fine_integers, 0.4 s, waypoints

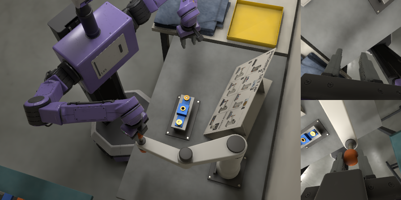R 508 -197 1183, 1 0 -100, 10 -99 0, 32. L 331 300 1073, 0 0 -100, -44 -90 0, 40. Base. Camera 950 -423 2361, -38 27 -89, 73 68 -10
50827,-19727,118273,-31360,-1633,-91,3152,33064,29992,107287,-30587,7159,59,4022,0,0,0

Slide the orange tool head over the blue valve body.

46462,-7284,118362,-30894,5739,-81,2141,33041,30065,107260,-30595,7162,46,4022,1,-1,-2
